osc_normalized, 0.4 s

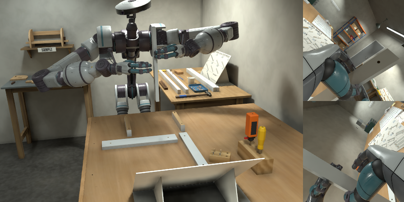R 639 19 1192, 0 100 1, 100 0 -1, 72, tips 22 12 153, 30 104 155, 6 104 154. L 641 76 1257, 0 -100 -7, -100 0 0, 38, tips 22 -27 153, 29 -86 154, 6 -86 154. Base. Camera 2153 -198 1496, -94 15 -31, 16 99 -3

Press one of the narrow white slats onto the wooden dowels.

[-0.002, 0.182, 0.001, 0.012, 0.005, 0.002, -0.21, 0.000, 0.000, 0.000, 0.000, 0.000, 0.000, 0.000, 0.000, 0.000, 0.000, 0.000, 0.000, 0.000, 0.000, 0.000, 0.60, 0.000, 0.000, 0.000, 0.000, 0.000, 0.000, 0.000, 0.000, 0.000, 0.000, 0.000, 0.000]
